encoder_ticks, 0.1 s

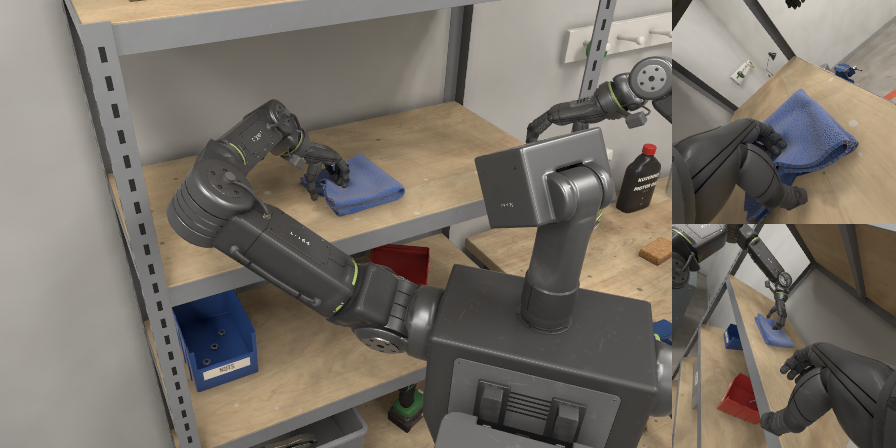R joints 112 28 -72 86 127 -72 -20, 451 26 1503, 1 21 -98, 4 98 21, 53, tips 12 6 104, 17 72 105, 3 72 105, -10 72 102, -23 74 92. L joints 27 131 -29 107 -20 54 125, 382 425 1392, 9 -6 -99, -80 59 -10, 53, tips 13 -7 104, 17 -74 104, 4 -72 105, -10 -73 102, -23 -72 93. Torso joints 930. Camera -602 45 2010, 78 29 -55, 34 -94 -1
3325,2361,1232,3022,3488,1227,1824,53,12,6,104,17,72,105,3,72,105,-10,72,102,-23,74,92,2351,3543,1716,3262,1819,2662,3474,53,13,-7,104,17,-74,104,4,-72,105,-10,-73,102,-23,-72,93,930

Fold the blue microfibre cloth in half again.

3326,2362,1232,3024,3488,1227,1825,53,12,6,104,17,72,105,3,72,105,-10,72,102,-23,74,92,2358,3545,1708,3266,1819,2664,3471,59,13,-7,105,16,-78,104,4,-78,104,-9,-77,100,-23,-74,92,930
